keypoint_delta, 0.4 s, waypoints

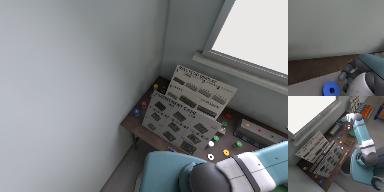R 877 813 222, -1 98 18, 100 0 4, 29, tips 15 16 107, 16 77 108, 6 44 74. Base. Camera 910, 0 82 58, 100 0 0

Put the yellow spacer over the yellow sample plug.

R497495498496500500505500500t501500500i500501500m500500500 B500500500
